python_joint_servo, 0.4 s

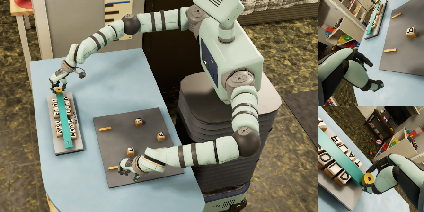R joints 88 36 -68 52 78 -64 55, 743 -151 58, 1 0 -100, 100 5 1, 14, tips 8 21 105, 18 56 106, 5 38 58. L joints 90 92 -90 92 138 -47 -26, 556 379 105, 0 0 -100, -74 67 0, 27, tips 12 -12 104, 13 -67 105, 5 -36 62. Torso joints 180. Base. Camera 764 1157 1308, -25 -65 -72, -96 28 8
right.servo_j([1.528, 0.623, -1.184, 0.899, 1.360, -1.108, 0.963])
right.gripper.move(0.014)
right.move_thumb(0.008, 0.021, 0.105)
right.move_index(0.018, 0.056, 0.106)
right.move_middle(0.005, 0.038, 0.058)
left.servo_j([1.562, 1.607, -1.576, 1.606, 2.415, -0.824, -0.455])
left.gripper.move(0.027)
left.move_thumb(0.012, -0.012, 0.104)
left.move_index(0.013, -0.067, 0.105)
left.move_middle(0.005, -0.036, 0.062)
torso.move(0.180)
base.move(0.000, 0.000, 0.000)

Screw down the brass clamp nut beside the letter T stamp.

right.servo_j([1.528, 0.624, -1.184, 0.901, 1.359, -1.110, 0.965])
right.gripper.move(0.018)
right.move_thumb(0.014, 0.016, 0.105)
right.move_index(0.012, 0.061, 0.106)
right.move_middle(0.005, 0.038, 0.057)
left.servo_j([1.563, 1.607, -1.576, 1.607, 2.415, -0.824, -0.455])
left.move_index(0.013, -0.068, 0.105)
left.move_middle(0.005, -0.037, 0.062)
